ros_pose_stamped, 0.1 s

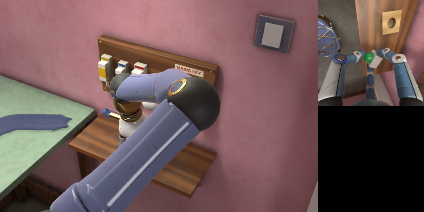R 529 84 888, 23 -2 -97, 81 -56 20, 35, tips 0 -25 147, 24 10 149, -24 11 150. Camera -210 -335 1672, 72 35 -60, 43 -90 0
pose: {position: {x: 0.5287, y: 0.0839, z: 0.8882}, orientation: {x: 0.877, y: 0.467, z: 0.095, w: 0.063}}
gripper: {position: 0.0352}
thumb: {thumb_x: 0.0000, thumb_y: -0.0248, thumb_z: 0.1471}
index: {index_x: 0.0236, index_y: 0.0104, index_z: 0.1493}
middle: {middle_x: -0.0238, middle_y: 0.0111, middle_z: 0.1497}

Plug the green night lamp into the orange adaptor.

pose: {position: {x: 0.5045, y: 0.0600, z: 0.9252}, orientation: {x: 0.834, y: 0.540, z: 0.094, w: 0.058}}
gripper: {position: 0.0202}
thumb: {thumb_x: 0.0000, thumb_y: -0.0232, thumb_z: 0.1467}
index: {index_x: 0.0108, index_y: 0.0071, index_z: 0.1455}
middle: {middle_x: -0.0114, middle_y: 0.0075, middle_z: 0.1463}
